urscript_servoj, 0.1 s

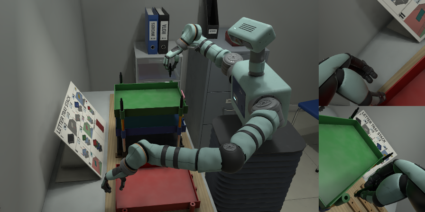R joints 93 75 -38 131 124 -114 101, 415 -159 334, 5 1 -100, 97 25 5, 5, tips 14 31 104, 18 50 105, 4 47 106. L joints 76 68 -69 73 86 -58 50, 663 369 92, 0 0 -100, -100 -6 0, 29, tips 12 -18 104, 18 -60 105, 4 -60 105. Torso joints 216. Base. Camera 564 1072 888, -7 -85 -53, -100 6 3
servoj([1.6206, 1.3101, -0.6694, 2.2815, 2.1669, -1.9922, 1.7686]) # right
rq_move(241) # right
set_thumb([0.014, 0.031, 0.104]) # right
set_index([0.018, 0.050, 0.105]) # right
set_middle([0.004, 0.047, 0.106]) # right
servoj([1.3189, 1.1805, -1.2018, 1.2812, 1.5077, -1.0058, 0.8661]) # left
rq_move(165) # left
set_thumb([0.012, -0.018, 0.104]) # left
set_index([0.018, -0.060, 0.105]) # left
set_middle([0.004, -0.060, 0.105]) # left
set_torso([0.216])
set_base([0.000, 0.000, 0.0000])

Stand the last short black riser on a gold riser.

servoj([1.6159, 1.2988, -0.6795, 2.3118, 2.1528, -1.9774, 1.7955]) # right
rq_move(255) # right
set_thumb([0.014, 0.041, 0.100]) # right
set_index([0.017, 0.044, 0.103]) # right
set_middle([0.004, 0.042, 0.104]) # right
set_middle([0.004, -0.059, 0.105]) # left
set_base([0.000, 0.000, 0.0001])
